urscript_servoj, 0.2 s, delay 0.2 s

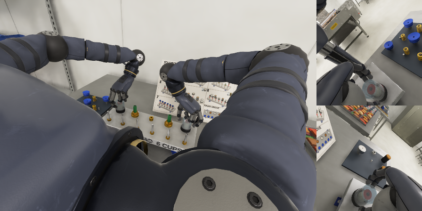R joints 103 24 -116 93 90 -104 162, 519 -196 105, 0 0 -100, -13 -99 0, 50, tips 15 14 124, 24 79 125, 6 79 126, -10 41 64, -22 39 59. L joints 93 15 -105 62 117 -112 -150, 526 132 107, 0 0 -100, 95 -30 0, 50, tips 15 -14 124, 24 -79 125, 7 -80 125, -10 -41 64, -22 -39 57. Torso joints 705. Base. Camera 20 -189 489, 81 21 -55, 30 -95 8
servoj([1.8010, 0.4194, -2.0323, 1.6228, 1.5780, -1.8169, 2.8346]) # right
rq_move(122) # right
set_thumb([0.015, 0.014, 0.124]) # right
set_index([0.024, 0.079, 0.125]) # right
set_middle([0.006, 0.079, 0.126]) # right
set_ring([-0.010, 0.041, 0.064]) # right
set_little([-0.022, 0.039, 0.059]) # right
servoj([1.6217, 0.2604, -1.8303, 1.0794, 2.0431, -1.9461, -2.6210]) # left
rq_move(123) # left
set_thumb([0.015, -0.014, 0.124]) # left
set_index([0.024, -0.079, 0.125]) # left
set_middle([0.007, -0.080, 0.125]) # left
set_ring([-0.010, -0.041, 0.064]) # left
set_little([-0.022, -0.039, 0.057]) # left
set_torso([0.705])
set_base([0.000, 0.000, 0.0000])

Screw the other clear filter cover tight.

servoj([1.8557, 0.4908, -2.0776, 1.8290, 1.3588, -1.6881, 2.5495]) # right
set_thumb([0.014, 0.013, 0.124]) # right
set_index([0.024, 0.080, 0.125]) # right
set_ring([-0.010, 0.041, 0.066]) # right
set_little([-0.022, 0.039, 0.060]) # right
servoj([1.6065, 0.3439, -1.8016, 1.0819, 2.1883, -1.8243, -2.2765]) # left
set_middle([0.007, -0.079, 0.125]) # left
set_ring([-0.010, -0.041, 0.066]) # left
set_little([-0.021, -0.039, 0.059]) # left
set_base([0.000, 0.000, 0.0002])
